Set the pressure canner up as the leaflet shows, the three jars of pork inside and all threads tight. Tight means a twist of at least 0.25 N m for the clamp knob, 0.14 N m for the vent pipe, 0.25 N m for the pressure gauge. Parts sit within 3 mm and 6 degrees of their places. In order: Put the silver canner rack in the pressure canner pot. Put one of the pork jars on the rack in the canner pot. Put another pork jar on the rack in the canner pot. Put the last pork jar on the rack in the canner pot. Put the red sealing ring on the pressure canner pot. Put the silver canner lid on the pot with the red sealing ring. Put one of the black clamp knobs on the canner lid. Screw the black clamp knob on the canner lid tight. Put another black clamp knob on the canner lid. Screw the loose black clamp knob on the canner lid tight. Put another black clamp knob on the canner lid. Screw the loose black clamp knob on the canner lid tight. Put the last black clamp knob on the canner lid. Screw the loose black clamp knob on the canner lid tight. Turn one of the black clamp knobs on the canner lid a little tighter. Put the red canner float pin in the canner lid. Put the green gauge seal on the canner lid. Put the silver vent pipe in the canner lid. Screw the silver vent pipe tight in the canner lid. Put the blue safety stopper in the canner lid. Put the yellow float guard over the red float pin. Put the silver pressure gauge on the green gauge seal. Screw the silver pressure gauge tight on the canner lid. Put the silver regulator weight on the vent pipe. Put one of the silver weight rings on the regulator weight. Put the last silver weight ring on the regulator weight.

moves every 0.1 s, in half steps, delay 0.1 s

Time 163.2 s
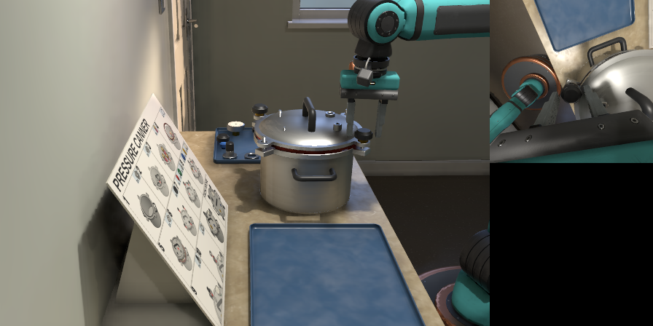C524 R563599513500600500401500510047

R494390517500478500500
R484382540500466500500
R474388564500456500500
R464418593500450500500
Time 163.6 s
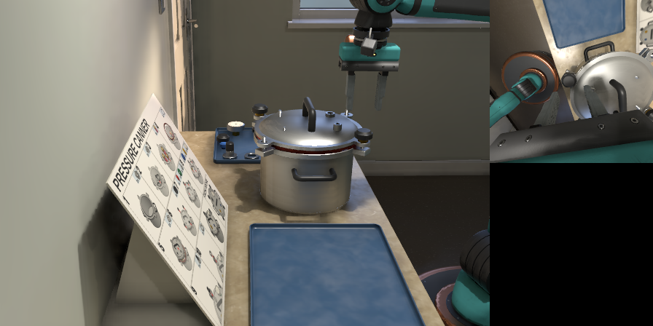C524 R561583517499600500400499496047

R456448612500448500500
R449480625500446500500
R445502632502446500500
R442520636502446500500
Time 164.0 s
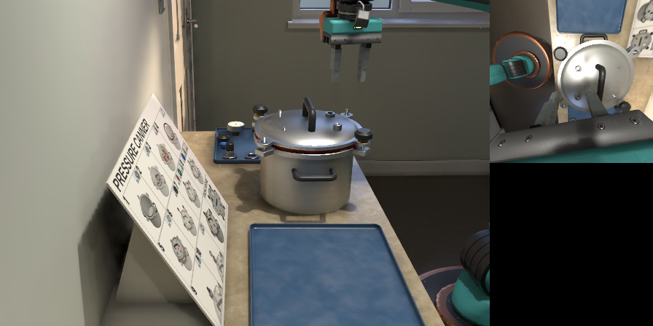C524 R554577534500600499405500469047

R441530639502446501500
R441536638502446501500
R440542638502446501500
R443550636502446501500
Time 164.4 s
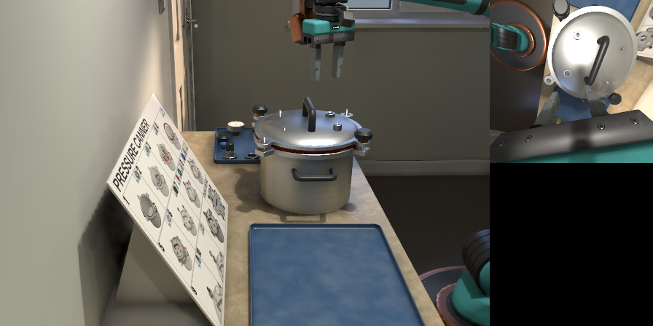C524 R545582554500600499417500444047

R446558635502446501500
R448562632502446501500
R449560629501446501500
R448560629503444500500
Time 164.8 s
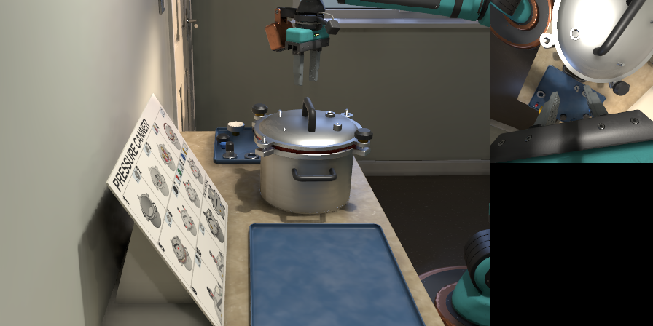C524 R536590574500600499435499424047

R445560630503444500500
R447560631503444500500
R447560630503446501500
R448558629501446502500
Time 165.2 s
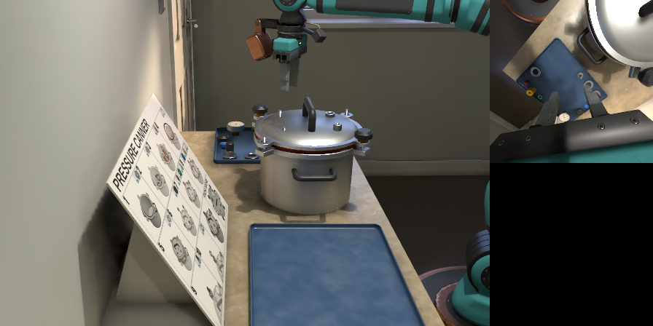C524 R528599593500600500460500409047

R446560629501446502500
R446562628501446502500
R448568623502446499500
R451576617502446500500
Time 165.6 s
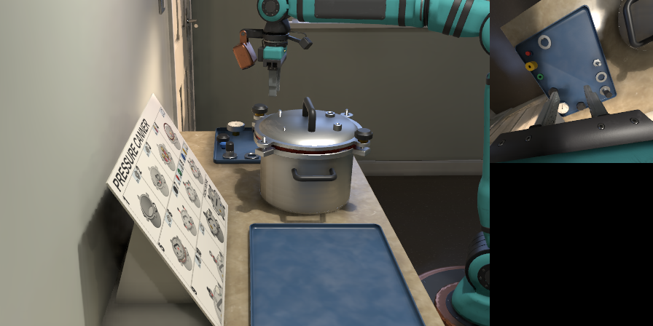C524 R520609612500600499486499401047

R454584605502446500500
R462598589502448500500
R470604572502450502500
R480596549502462502500
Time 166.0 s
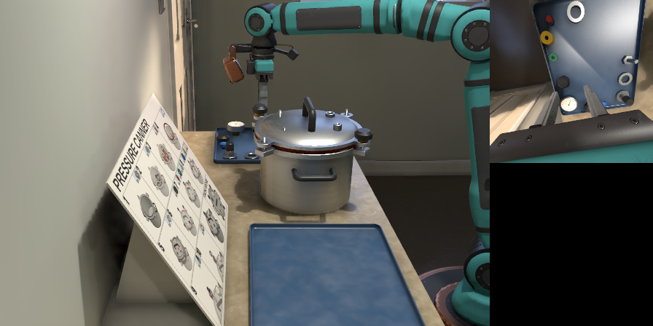C524 R513622627500600500514500401047

R490580527502472500500
R496550511
R500528502500492500500
hold
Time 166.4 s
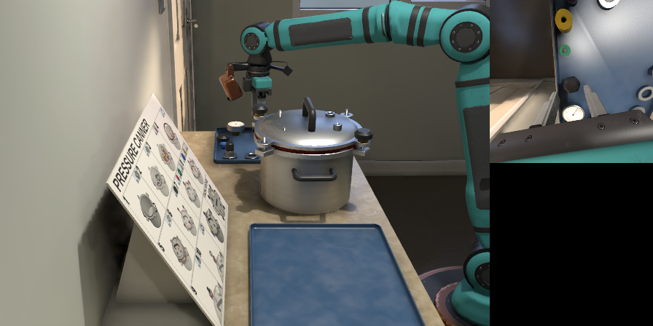C524 R511633630500600500526500403047

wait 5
R503496497
hold
hold
R503512497
R503530497
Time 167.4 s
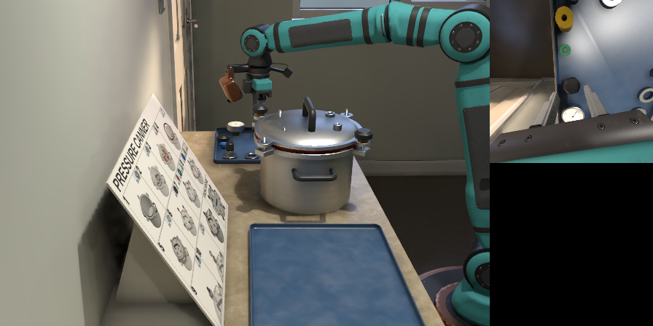C524 R512633630500600500526500403047

R503542497
R503542497
R502528499
R502514499
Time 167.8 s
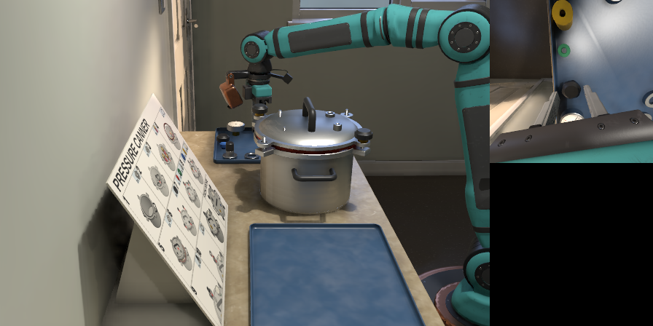C524 R512639630500600500526500403047

hold
R502500499
R502498499500500500460
R502498499500500500460
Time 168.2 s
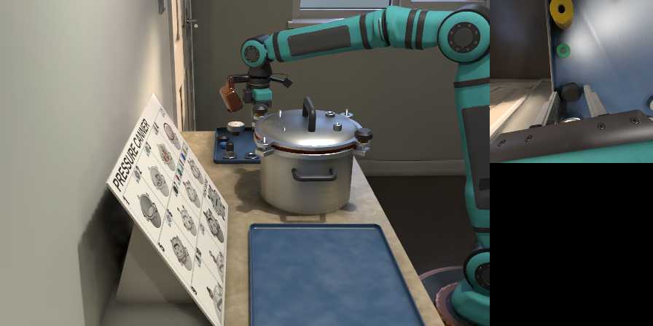C524 R512641630500600500526500403047

R502498499500500500460
R502498499500500500490
R502494499502500501490
R502476499502500501490
R503454497
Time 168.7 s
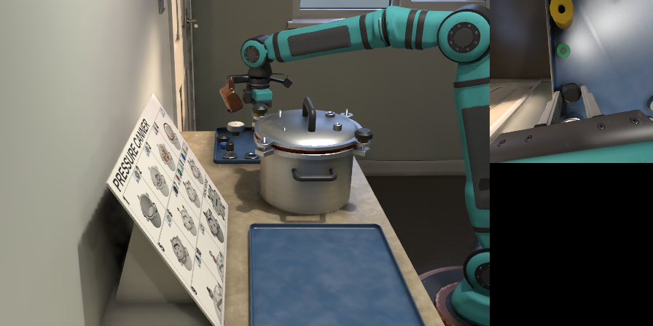C524 R512640630500600500526500403037

R503428497
R503412497
R501412496
R503424497
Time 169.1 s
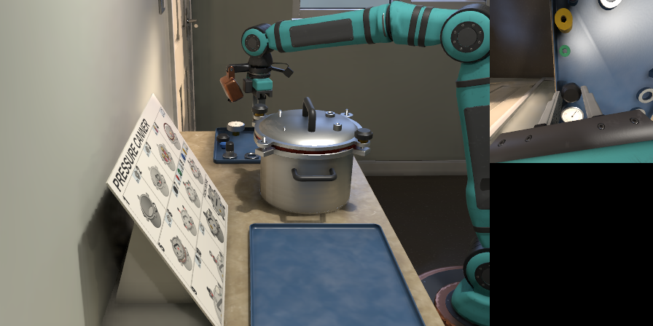C524 R512629630499600501526501403037

R503448497
R503470497
hold
hold
